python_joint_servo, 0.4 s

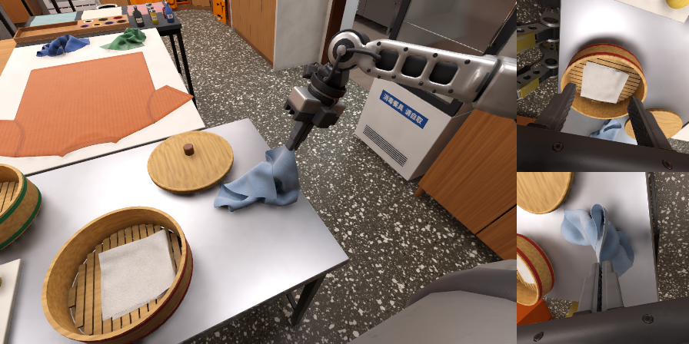R joints 69 64 -73 96 -81 75 28, 459 -270 954, 5 39 -92, 1 -92 -39, 2. L joints 84 80 -77 120 105 -85 -48, 358 286 1036, 2 -28 -96, 100 4 1, 65. Torso joints 451. Base. Head -24 48. Camera 112 -32 1322, 61 -27 -74, -41 -91 0
right.servo_j([1.196, 1.113, -1.270, 1.673, -1.414, 1.307, 0.492])
right.gripper.move(0.002)
left.servo_j([1.466, 1.396, -1.343, 2.087, 1.824, -1.490, -0.838])
left.gripper.move(0.065)
torso.move(0.451)
base.move(0.000, 0.000, 0.000)
head.move(-0.419, 0.839)

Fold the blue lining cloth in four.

right.servo_j([1.358, 1.045, -1.257, 1.764, -1.473, 1.536, 0.695])
right.gripper.move(0.000)
left.servo_j([1.421, 1.315, -1.351, 2.081, 1.901, -1.299, -0.792])
left.gripper.move(0.060)
